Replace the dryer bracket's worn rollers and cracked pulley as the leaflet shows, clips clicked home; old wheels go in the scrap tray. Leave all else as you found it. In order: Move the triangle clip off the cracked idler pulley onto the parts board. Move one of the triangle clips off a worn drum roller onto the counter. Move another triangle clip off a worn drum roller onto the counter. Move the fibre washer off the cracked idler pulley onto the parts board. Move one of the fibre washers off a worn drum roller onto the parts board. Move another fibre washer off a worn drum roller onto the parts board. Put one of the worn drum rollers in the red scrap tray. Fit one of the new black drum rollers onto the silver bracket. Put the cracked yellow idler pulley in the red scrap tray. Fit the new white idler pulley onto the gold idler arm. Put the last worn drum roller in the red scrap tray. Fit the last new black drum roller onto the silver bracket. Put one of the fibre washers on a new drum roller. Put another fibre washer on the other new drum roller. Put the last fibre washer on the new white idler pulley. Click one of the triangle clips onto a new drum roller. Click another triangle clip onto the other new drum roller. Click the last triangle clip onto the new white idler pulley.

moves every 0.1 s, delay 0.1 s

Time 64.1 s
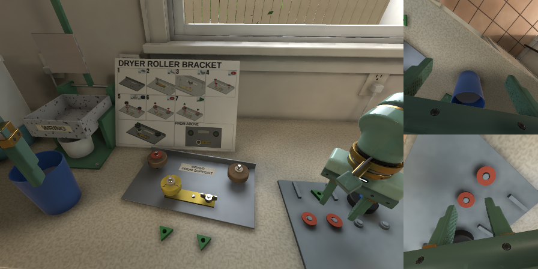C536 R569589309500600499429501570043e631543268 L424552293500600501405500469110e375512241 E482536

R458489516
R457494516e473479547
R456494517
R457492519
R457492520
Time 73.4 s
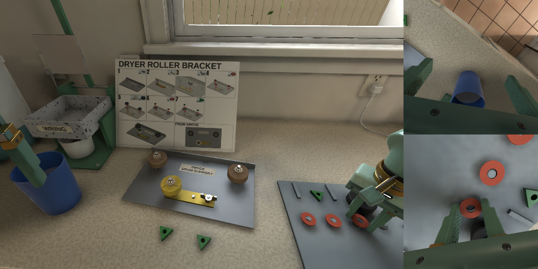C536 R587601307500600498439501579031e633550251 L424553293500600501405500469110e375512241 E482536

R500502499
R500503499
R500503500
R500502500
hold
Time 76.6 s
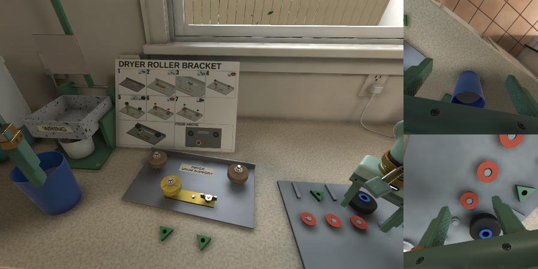C536 R586594307500600499439501579072e633548253 L424553293500600501405500469110e375512241 E482536

R478484511
R471483514
R467486515
R467492515
R466496515
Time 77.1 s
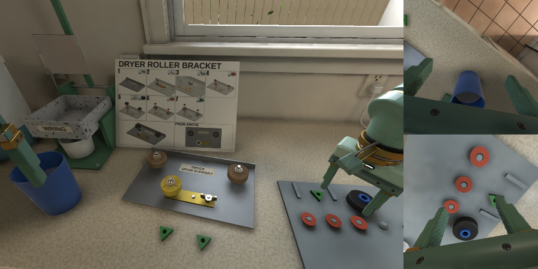C536 R574587313500600499439501579072e631543269 L424553293500600501405500469110e375512241 E482536

R465498515
R464498516500500501500
R464497517
R465498517e475486534
R466498517
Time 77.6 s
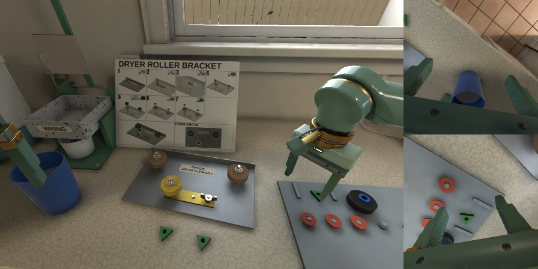C536 R555585322500600499439501579072e620536290 L424553293500600501405500469110e375512241 E482536

R466497517
R466498516
R467499516
R466499517
R466498517
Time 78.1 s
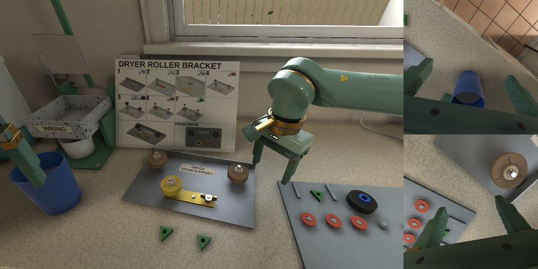C536 R538584331500600498439501579072e606531305 L424553293500600501405500469110e375512241 E482536

R467501516
R475511513
R484522509
R493527505
R498525503
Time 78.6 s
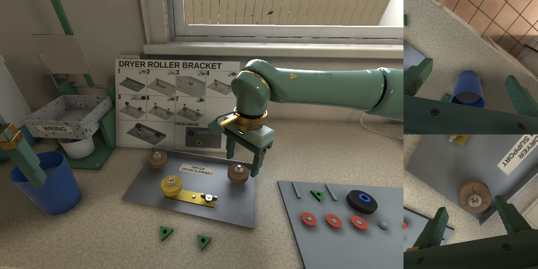C536 R523588338500600498439501579072e592531314 L424553293500600501405500469110e376512241 E482536

R500519501
R501512500
R501505500
hold
hold
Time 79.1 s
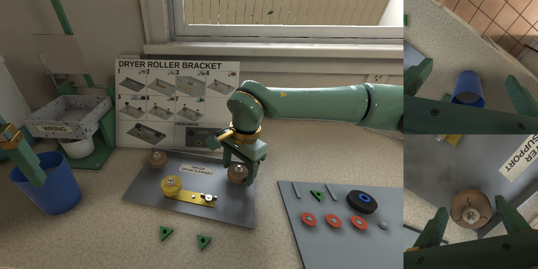C536 R523597339500600499439501579072e591536315 L424553293500600501405500469110e375512241 E482536

hold
R500500499500500500460
R500500499500500500460
R500500499500500500460
R500499500500500500490
R500499500500500500490
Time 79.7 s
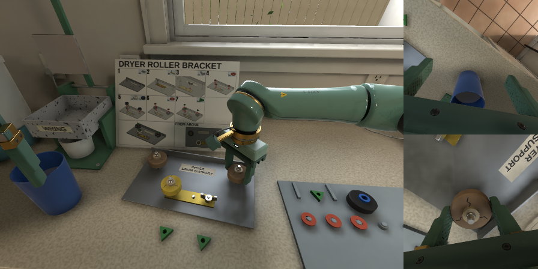C536 R523597339500600499439501579056e591536315 L424553293500600501405500469110e375512241 E482536

R500499500500500500490
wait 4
R500498499
R500496499
R500494500
R500491500
R500489500
R500488500
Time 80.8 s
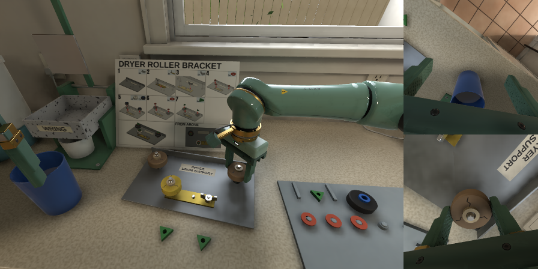C536 R522595339500600499439501579056e591535315 L424553293500600501405500469110e375512241 E482536

R500488500
R500488500
R500487500
R500487500
R499487499
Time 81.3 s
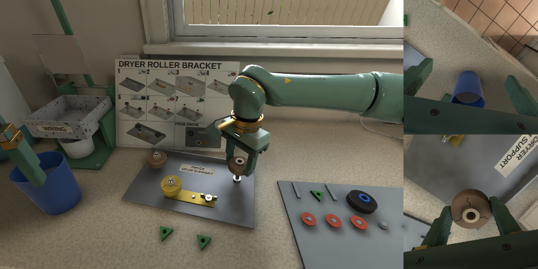C536 R523589339500600499439501579056e591532315 L424553293500600501405500469110e375512241 E482536

R499488499
R500490499
R501491499
R501493499
R501495499
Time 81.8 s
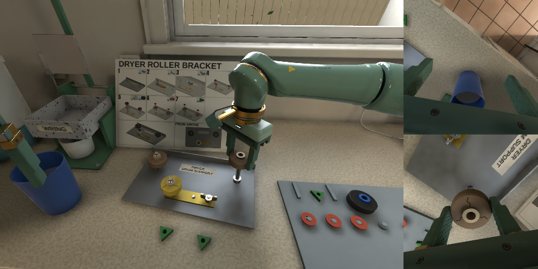C536 R522584339500600499439501579056e591529314 L424553293500600501405500469110e375512241 E482536

hold
hold
hold
R500501500
R500502500
R500504500
